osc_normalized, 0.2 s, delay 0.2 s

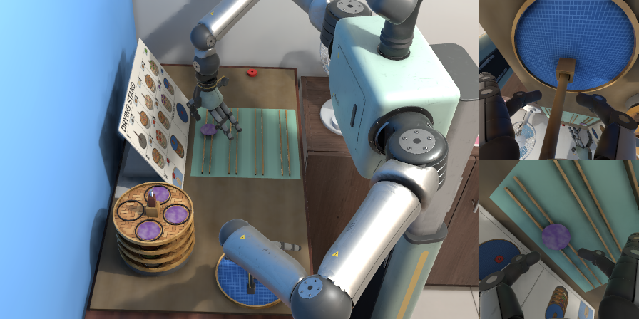R 392 -441 59, 0 1 -100, -73 68 1, 56, tips 0 -38 135, 23 102 129, 0 36 137, -23 103 129. L 337 100 77, -28 -44 -85, 95 -27 -16, 50, tips 0 34 131, 23 -99 132, 0 -33 132, -23 -102 129. Camera 559 983 1332, -13 -69 -71, -99 16 2

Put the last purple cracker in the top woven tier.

[-0.001, -0.006, -0.011, 0.003, 0.005, 0.002, 0.11, 0.000, 0.000, 0.000, 0.000, 0.000, 0.000, 0.000, 0.000, 0.000, 0.000, 0.000, 0.000, 0.000, 0.000, 0.000, 0.000, 0.000, 0.000, 0.21, 0.000, 0.000, 0.000, 0.000, 0.000, 0.000, 0.000, 0.000, 0.000, 0.000, 0.000, 0.000]
